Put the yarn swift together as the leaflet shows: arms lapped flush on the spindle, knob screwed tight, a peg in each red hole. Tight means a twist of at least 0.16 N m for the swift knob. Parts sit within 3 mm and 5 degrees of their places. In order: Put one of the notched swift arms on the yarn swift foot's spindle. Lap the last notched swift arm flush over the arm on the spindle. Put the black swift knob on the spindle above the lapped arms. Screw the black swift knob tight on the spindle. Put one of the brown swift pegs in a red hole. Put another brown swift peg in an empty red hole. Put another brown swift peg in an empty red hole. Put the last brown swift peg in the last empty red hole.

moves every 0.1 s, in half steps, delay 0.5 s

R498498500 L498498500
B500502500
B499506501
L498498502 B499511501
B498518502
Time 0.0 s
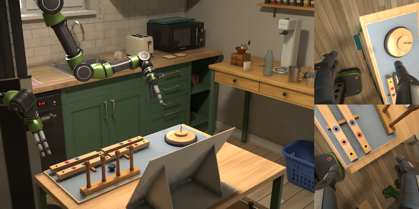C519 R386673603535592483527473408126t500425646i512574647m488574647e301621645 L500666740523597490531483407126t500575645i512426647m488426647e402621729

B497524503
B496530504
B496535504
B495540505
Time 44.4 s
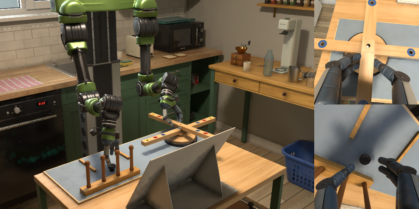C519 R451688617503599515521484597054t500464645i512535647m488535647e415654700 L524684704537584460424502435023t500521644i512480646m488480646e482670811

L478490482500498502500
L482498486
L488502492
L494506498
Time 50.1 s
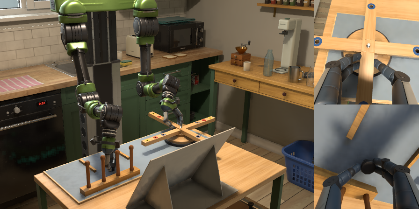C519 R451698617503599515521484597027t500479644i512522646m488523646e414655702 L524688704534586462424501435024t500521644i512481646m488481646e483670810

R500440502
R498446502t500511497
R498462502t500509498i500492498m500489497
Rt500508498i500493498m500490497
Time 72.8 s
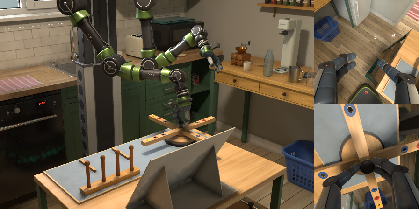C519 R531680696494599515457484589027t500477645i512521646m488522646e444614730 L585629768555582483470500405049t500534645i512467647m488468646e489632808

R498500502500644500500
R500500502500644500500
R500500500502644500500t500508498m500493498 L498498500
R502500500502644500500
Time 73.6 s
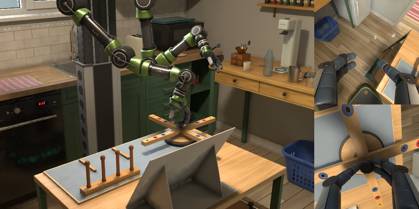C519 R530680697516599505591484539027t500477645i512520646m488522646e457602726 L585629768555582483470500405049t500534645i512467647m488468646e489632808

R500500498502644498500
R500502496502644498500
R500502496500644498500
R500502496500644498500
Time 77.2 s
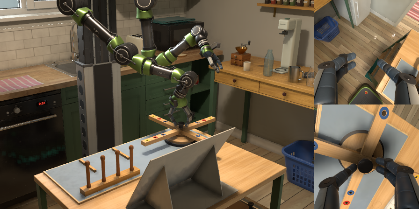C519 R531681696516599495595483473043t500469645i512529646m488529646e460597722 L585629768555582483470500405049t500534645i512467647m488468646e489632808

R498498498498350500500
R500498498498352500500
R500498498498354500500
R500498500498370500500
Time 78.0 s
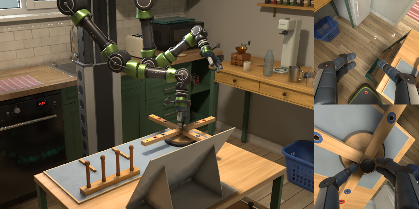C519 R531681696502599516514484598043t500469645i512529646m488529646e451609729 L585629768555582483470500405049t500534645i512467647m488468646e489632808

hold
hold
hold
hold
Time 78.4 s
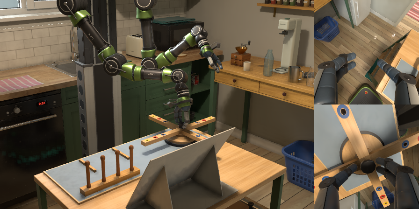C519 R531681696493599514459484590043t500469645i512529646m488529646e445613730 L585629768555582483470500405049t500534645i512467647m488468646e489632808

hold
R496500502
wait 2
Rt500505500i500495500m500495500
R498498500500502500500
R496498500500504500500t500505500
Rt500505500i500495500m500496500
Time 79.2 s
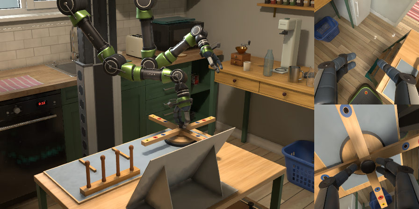C519 R531681696493599514457485589043t500469645i512529646m488529646e445614730 L585629768555582483470500405049t500534645i512467647m488468646e489632808

R496498500500504500500t500505500i500495500m500496500
R498498500500506500500t500505500i500495500m500499500
R498498500500522500500t500503499i500498499m500498499
R496498500500540500500t500508497i500494498m500494498
R496498500500568498500t500509497i500493498m500492498
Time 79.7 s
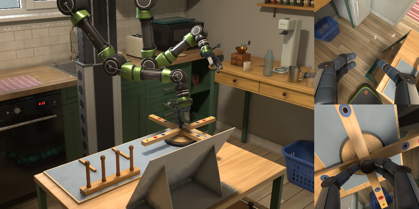C519 R531681696493599514457485589034t500474645i512525646m488525646e445614730 L585629768555582483470500405049t500534645i512467647m488468646e489632808

R494498500500592500500i500493498
R494498502500614500500t500509497i500492498m500492498
R494498502500630500500t500510497i500491498m500491498
R494498502500638500500t500512496i500491497m500490497
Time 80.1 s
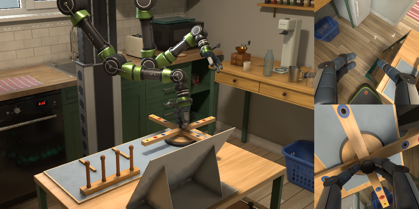C519 R531681696494599514461484591029t500477646i512523647m488524647e445613730 L585629768555582483470500405049t500534645i512467647m488468646e489632808

R494498502500642500500t500514495i500490497m500489497
R496498502500642502500
R496496502500642502500
R498496504500642502500
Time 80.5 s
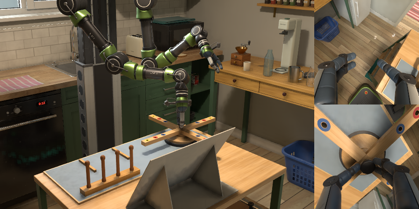C519 R530681696501599516506484599028t500478645i512522646m488523646e449611730 L585629768555582483470500405049t500534645i512467647m488468646e489632808

R498496504500644500500
R498496502502644500500
R498498502502644500500
R500496502502642500500
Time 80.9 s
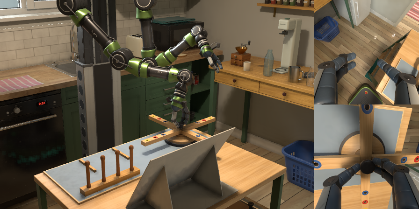C519 R530681696513599510574484565027t500478645i512522646m488522646e455605727 L585629768555582483470500405049t500534645i512467647m488468646e489632808

R500498502502642500500
R502498500502642498500
R502498500502644498500
R502498500502644498500
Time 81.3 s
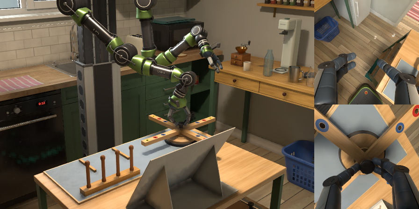C519 R530681697516599497598484491027t500477645i512521646m488522646e460599724 L585629768555582483470500405049t500534645i512467647m488468646e489632808

R502498498502644498500
R502498498502644496500
R500498498500644496500
R500498496500644496500
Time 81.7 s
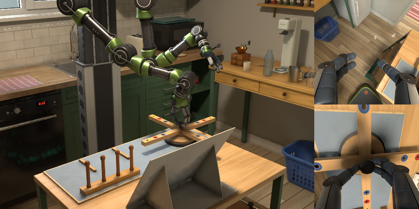C519 R530681697509599487561484423027t500477645i512521646m488522646e458600721 L585629768555582483470500405049t500534645i512467647m488468646e489632808

R500498496500644498500
R500498496500644498500
R498498496500640496500
R498498496498624496500
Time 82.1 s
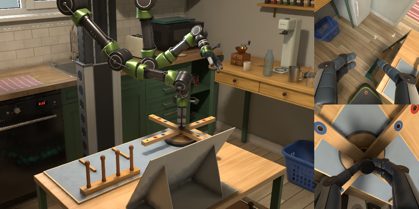C519 R531681697497599484486483402027t500477645i512521646m488522646e452606722 L585629768555582483470500405049t500534645i512467647m488468646e489632808

R498498496498602496500
R498498498498566498500
hold
R498498500498512498500
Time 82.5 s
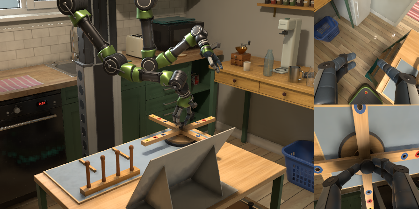C519 R531681697486599491419483444027t500477645i512521646m488522646e445612725 L585629768555582483470500405049t500534645i512467647m488468646e489632808

hold
hold
hold
R496498500500498500500t500507498i500495499m500495499
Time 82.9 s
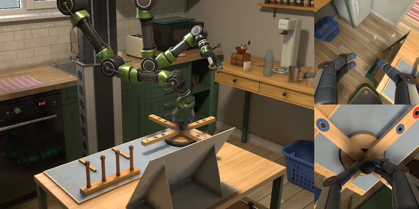C519 R531681697484599500401484501027t500477645i512521646m488522646e442615728 L585629768555582483470500405049t500534645i512467647m488468646e489632808

R496498500500492500500t500499500i500499500m500499500
R496498500500474500500t500498500i500501500m500501500
R496498502500448500500t500498500i500503500m500503500
R496498502500412500500t500497500i500504500m500504500
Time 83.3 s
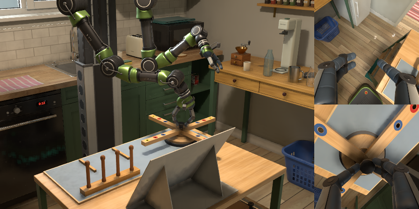C519 R531681696485599501401485507027t500477645i512521646m488522646e442615728 L585629768555582483470500405049t500534645i512467647m488468646e489632808

R496498504500382500500t500495500i500506500m500506500
R496498504500364500500t500495500i500505500
R496498504502356500500
R496498504502352500500t500499500i500502500
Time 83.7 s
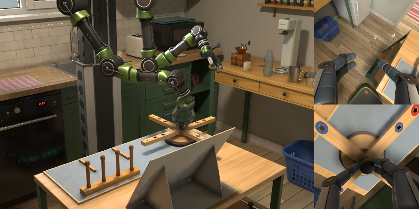C519 R531681696484599499401484499031t500475645i512522647m488523646e442615728 L585629768555582483470500405049t500534645i512467647m488468646e489632808

R496496502502352500500
R496496502502352500500
R494496502502352500500
R492498502502352500500
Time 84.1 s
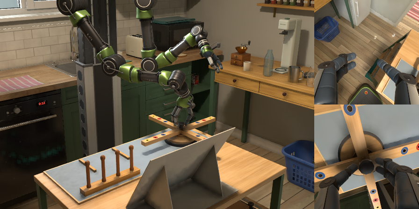C519 R531681697487599489422483439041t500470645i512528647m488529647e444613726 L585629768555582483470500405049t500534645i512467647m488468646e489632808

R492498502500352502500
R492498500500354502500
R494496500500354502500
R494496498500352502500
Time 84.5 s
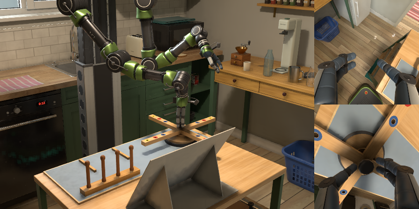C519 R531681697499599483494483402043t500469645i512529647m488529647e450607722 L585629768555582483470500405049t500534645i512467647m488468646e489632808

R494496498500352502500
R496496498500352502500
R496498498500352502500
R496498498498352502500
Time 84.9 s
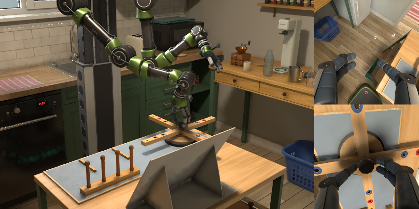C519 R530681696512599488570483430043t500469645i512529647m488529647e457600721 L585629768555582483470500405049t500534645i512467647m488468646e489632808

R498498498498352500500
R498498500498352500500
R498498500498352500500
R498498498498354500500
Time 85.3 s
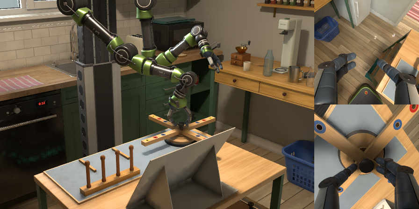C519 R530681696516599501598484506043t500469645i512529647m488529647e460599723 L585629768555582483470500405049t500534645i512467647m488468646e489632808

R500498498498356500500
R500498498498372500500
R500498500498394498500
R498500500498432498500
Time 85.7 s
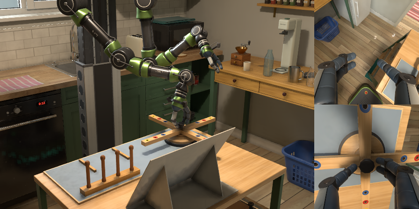C519 R531681696510599513561484578043t500469645i512529647m488529647e455604727 L585629768555582483470500405049t500534645i512467647m488468646e489632808

hold
hold
hold
R496498500
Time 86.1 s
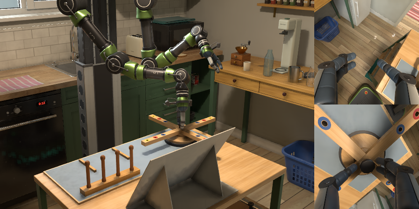C519 R531681696497599516487484598043t500469645i512529647m488529647e449611730 L585629768555582483470500405049t500534645i512467647m488468646e489632808

hold
Rt500504500i500495500m500495500
R496498500500502500500
R498498502500504500500t500504500i500495500m500495500
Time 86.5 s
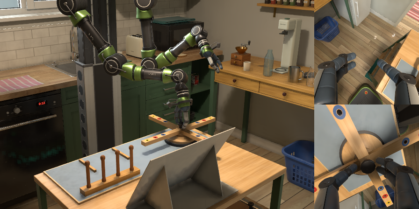C519 R531681696495599514466485593043t500469645i512529647m488529647e446613730 L585629768555582483470500405049t500534645i512467647m488468646e489632808

Rt500504500i500495500m500495500
R498498502500504500500t500504500i500495500m500495500
R496498500500504500500t500504500i500499500m500495500
R496498498500514500500t500499500i500499500m500499500
R496498498500532500500t500505499i500495499m500496499
R496498498500558500500t500510497i500491497m500492497
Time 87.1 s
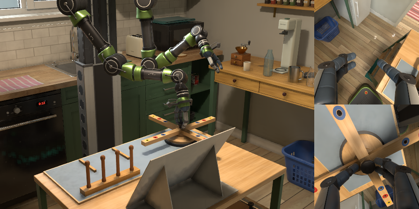C519 R531681696495599514467485593035t500473645i512525647m488525647e445613730 L585629768555582483470500405049t500534645i512467647m488468646e489632808

R496498500500584498500m500491497
R496498500500610498500t500510496i500491497m500490497
R494498502500630500500t500511496i500490497m500489497
R494498502500644500500t500512496
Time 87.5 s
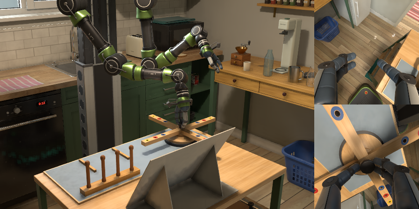C519 R531681696495599515470485594030t500475645i512523647m488523647e446613730 L585629768555582483470500405049t500534645i512467647m488468646e489632808

R496498502500650500500
R496498502500652500500
R496498502500652502500
R498498502500652502500
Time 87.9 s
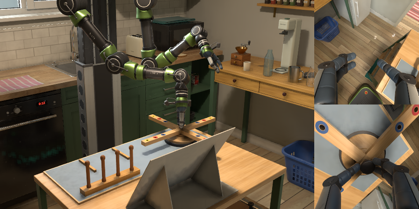C519 R530681696502599516510484598028t500477645i512521646m488523647e449611730 L585629768555582483470500405049t500534645i512467647m488468646e489632808

R498496502502652502500
R498498502502652500500
R498498502502652500500
R500498502502652500500
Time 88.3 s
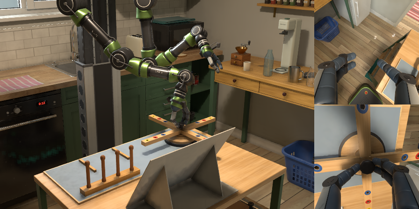C519 R530681696514599509579483559027t500477644i512521646m488522647e456604727 L585629768555582483470500405049t500534645i512467647m488468646e489632808

R500498502502652500500
R500498500502652498500
R500498500502652498500
R500498500502654498500
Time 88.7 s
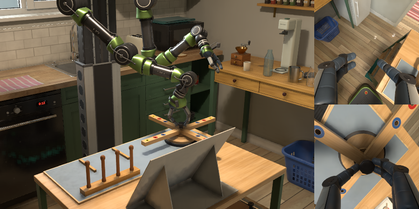C519 R530681697516599496596483478027t500477645i512520646m488522646e460598723 L585629768555582483470500405049t500534645i512467647m488468646e489632808

R500498498502654498500
R500498498502654498500
R500498498500652496500
R500498496500652496500
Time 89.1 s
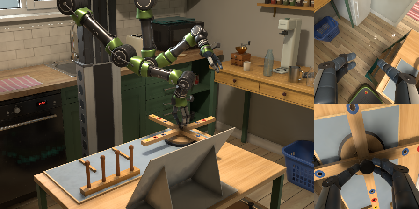C519 R531681697507599485547483413027t500477645i512520646m488521646e457601721 L585629768555582483470500405049t500534645i512467647m488468646e489632808

R500498496500652496500
R498498496500642496500
R498498498500622496500
R498498498498590496500
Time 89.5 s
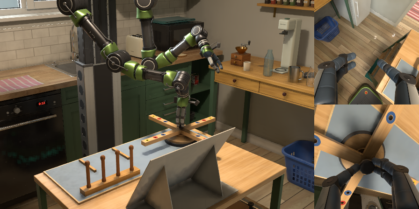C519 R531681697493599485464483408027t500476645i512520646m488521646e450608723 L585629768555582483470500405049t500534645i512467647m488468646e489632808

R498498500498552498500
R498498500
hold
hold
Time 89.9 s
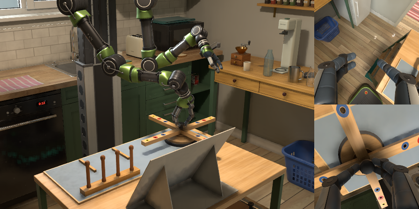C519 R531681697484599495407484467027t500477645i512520646m488521646e443614726 L585629768555582483470500405049t500534645i512467647m488468646e489632808

hold
Rt500506498i500496499m500495499
R498498500500494500500t500499500i500499500m500499500
R498498502500474500500t500498500i500501500m500501500
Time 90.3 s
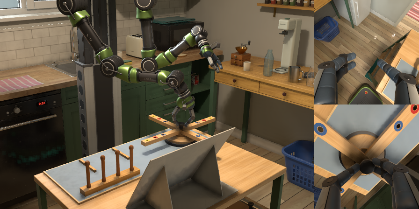C519 R531681696485599501401485506027t500477645i512520646m488521646e442615728 L585629768555582483470500405049t500534645i512467647m488468646e489632808

R498498502500448500500t500497500i500502500m500503500
R496500504500412500500t500497500i500504500m500504500
R496498504500382500500t500495500i500507500m500506500
R496498504500362500500
R496498504502354500500
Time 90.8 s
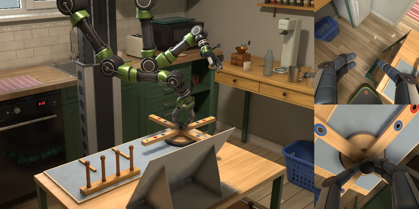C519 R531681696485599500401485506028t500476645i512521646m488522647e442615728 L585629768555582483470500405049t500534645i512467647m488468646e489632808

R494498504502352500500t500499501
R494496502502352500500
R494496502502352500500
R494498502502352500500
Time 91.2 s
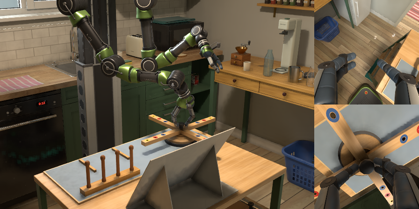C519 R531682697485599494408483466037t500472645i512525647m488526647e443614727 L585629768555582483470500405049t500534645i512467647m488468646e489632808

R494498502502352500500
R494498500500354502500
R494496500500354502500
R494496500500354502500
